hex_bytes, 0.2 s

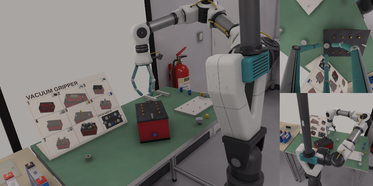R -8 353 1014, 0 100 0, -45 -1 -89, 45, tips 0 -29 199, 25 14 199, -25 14 199. Base. Camera 517, -4 33 94, 99 13 0

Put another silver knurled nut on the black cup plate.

8097E38027F97FE800BE18008008008008008008008008007ED83F800
